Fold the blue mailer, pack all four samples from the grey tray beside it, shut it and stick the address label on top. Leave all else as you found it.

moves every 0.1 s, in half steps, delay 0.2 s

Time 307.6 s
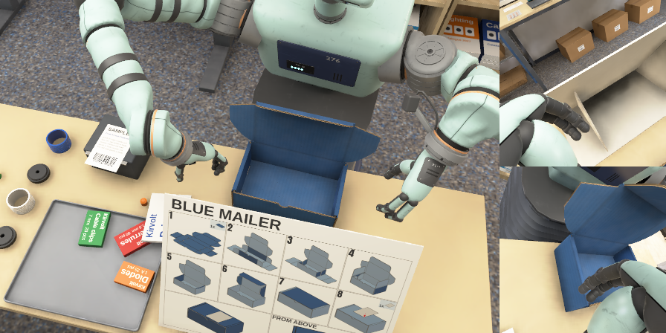C557 R479705373485599494590516541061t513502605i518576605m504576605e437638428 L562671344469591529525478594047t513491604i517431606m503431605e647663368

R568500513496470502500t500504500i500495500m500495500
R569502510497470503500t500504500i500495500m500495500e548490458
R567502509499468503500t500504500i500495500m500495500
R562500509498468501500t500504500i500495500m500495500
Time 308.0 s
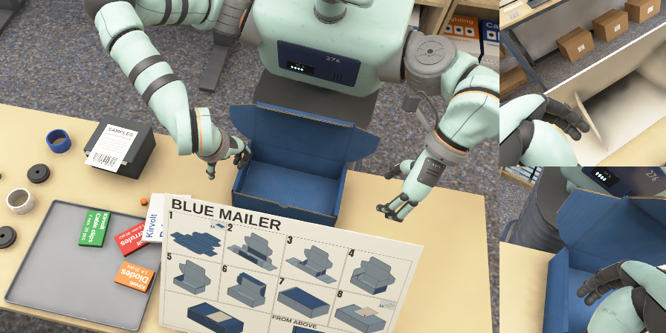C557 R493705375485598488578519560050t513507605i518570605m504570605e444636421 L562671344469591529525478594047t513491604i517431606m503431605e647663368

R556500509496470502500t500504500i500495500m500495500
R551500509496470502500t500504500i500495500m500495500
R544502508498474501500t500504500i500495500m500495500
R540504507498480501500t500504500i500495500m500495500
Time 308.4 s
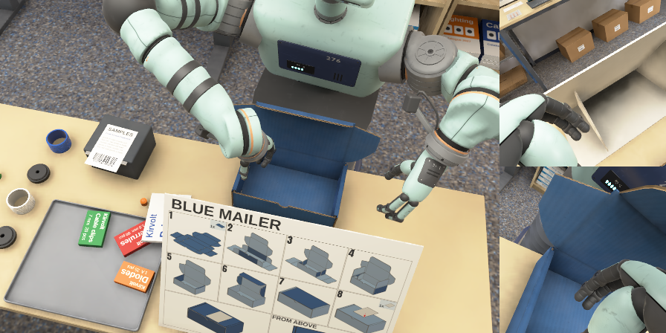C557 R508706376486598483561522577039t513511605i518564605m504564605e454634414 L562671344469591530525478594047t513491604i517431606m503431605e647663368

R533510506500482500500t500505500i500495500m500495500
R528514506500484500500t500505500i500495500m500495500
R526518506499484498500t500505500i500495500m500495500
R522518506499484498500t500505500i500495500m500495500
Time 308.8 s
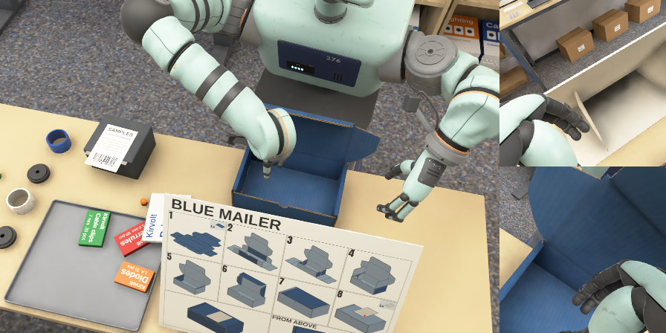C557 R517708376488597480546523586028t513516605i518557605m504557605e462635408 L562671344469591529525478594047t513491604i517431606m503431605e647663368

R512510504t500505500i500495500m500495500
Rt500505500i500495500m500495500
R499498503t500505500i500495500m500495500
Rt500505500i500494500m500495500
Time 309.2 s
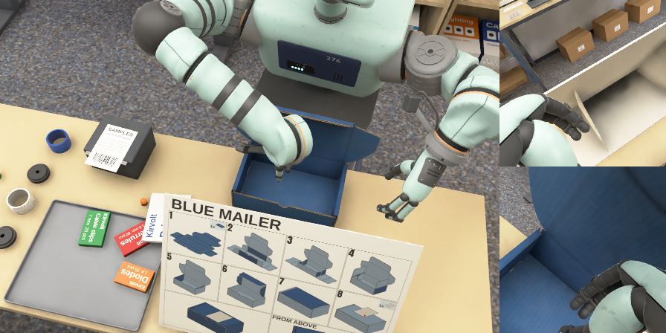C557 R522711377491597479537523590016t513522605i518551605m504551605e466637405 L562671344469591530525478594047t513491604i517431606m503431605e647663368

Rt500506500i500494500m500495500
Rt499506500i500495500m500495500
Rt499506500
R497496503t500506500
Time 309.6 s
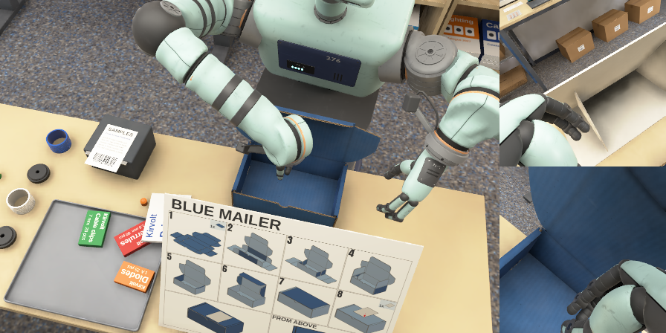C557 R522712377491597479538523590004t513528605i518545606m504545605e466637405 L562671344469591530525478594047t513491604i517431606m503431605e647663368

Rt500503499i500498499
Rt501506498i500496499m500498499
Rt501507497i499495498
hold
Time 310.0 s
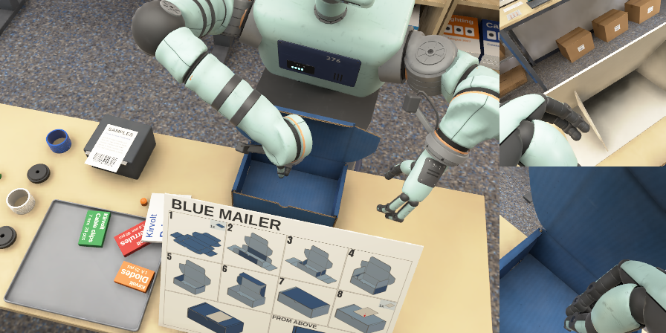C557 R522711377491597479538523590000t512534605i518542605m504542605e466637405 L562671344469591530525478594047t513491604i517431606m503431605e647663368

R490490502500504500500t501500500i500501500m499504501
R473476503502514499500t498478503i501524503m499527504
R460470504504522498500t498455498i501549497m499546499
R453476502506524498500t498451493i500549492m501548493
R449486497506526498500t499465491i499531491
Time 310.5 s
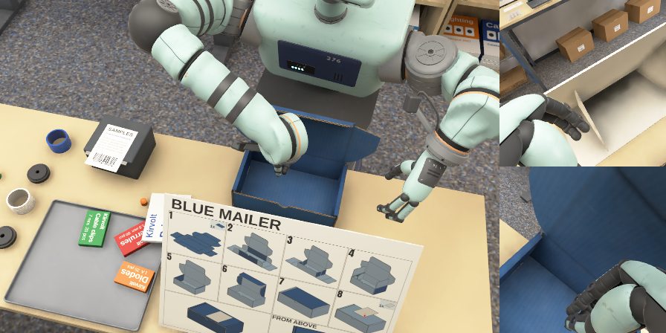C557 R521710376490597480540523589000t512534604i518544606m503544606e464636407 L562671344469590530525478594047t513491604i517431606m503431605e647663368

R443494493506530498500t501482493i499516493m501517493e460504523
R435498490506534498500t502492496
R426498488506536498500t502497498
R418500486506536498500
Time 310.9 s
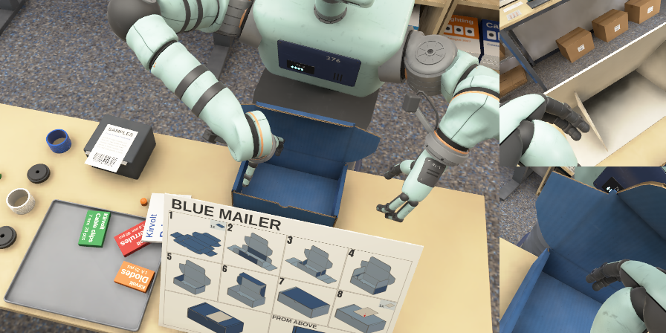C557 R508706376489598486559518578080t511482599i518597599m504597600e454635413 L562671344469590530525478594047t513491604i517431606m503431605e647663368

R418502484505534496500
R424502484506534498500
R431500485506536498500
R438502487503534497500
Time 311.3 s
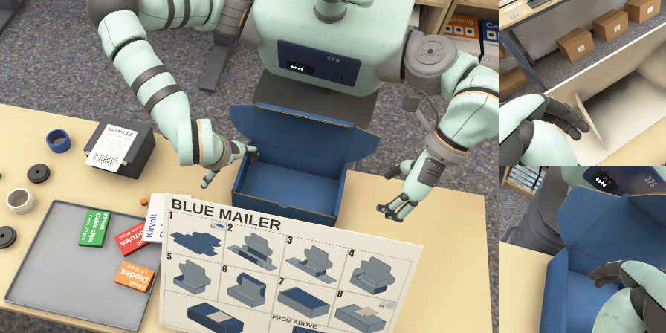C557 R493707374488599493577513563080t513479597i518600598m504600599e443639420 L562671344469590530525478594047t513491604i517431606m503431605e647663368

R443504487496532495500
R448512489490532496500
R451518492487532495500
R452524494486532493500
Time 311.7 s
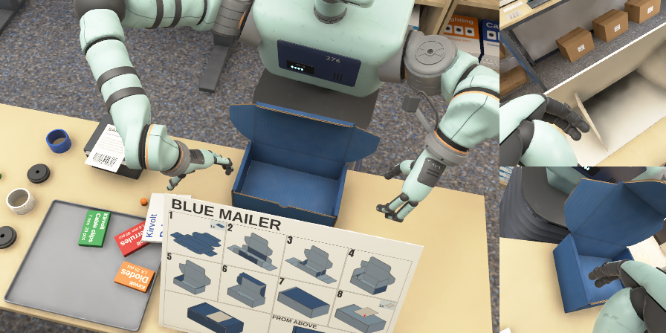C557 R476708370491600498592509538080t513479597i518600598m504600599e436642426 L562671344469590530525478594047t513491604i517431606m503431605e647663368

R455532495484532494500e473520533
R459538495485532495500
R463540494484530494500
R472530496487524495500
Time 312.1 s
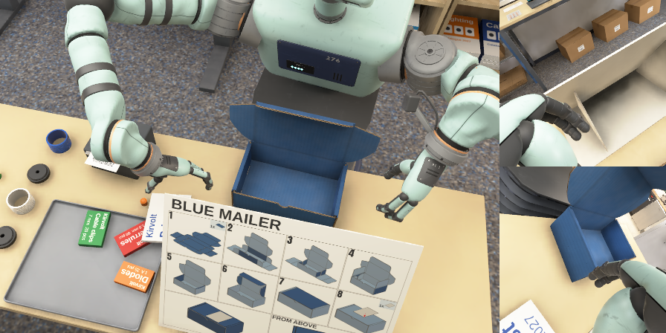C557 R465715369495599490599507513080t513479597i518600598m504600599e429646435 L562671344469591530525478594047t513491604i517431606m503431605e647663368

R487514501
hold
hold
hold
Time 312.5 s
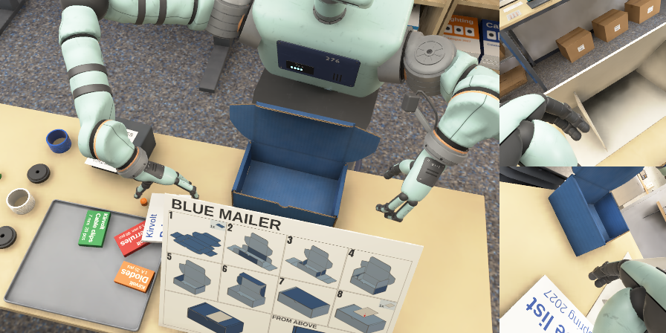C557 R459722368496598483600504496080t513479597i518600598m504600599e425650440 L562671344469591529525478594047t513491604i517431606m503431605e647663368

R501496502
R501496502
R503496501
hold
hold
